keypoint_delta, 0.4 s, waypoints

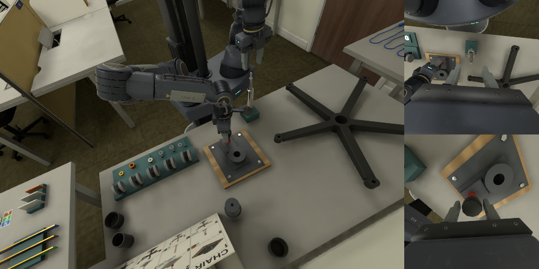R -13 639 454, 0 100 0, -12 0 -99, 54. L 111 438 622, 0 100 0, 91 0 41, 50. Base. Camera 1426, -15 80 58, 98 18 0

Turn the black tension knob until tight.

R500500500499500496500500505 L500500500 B501500500
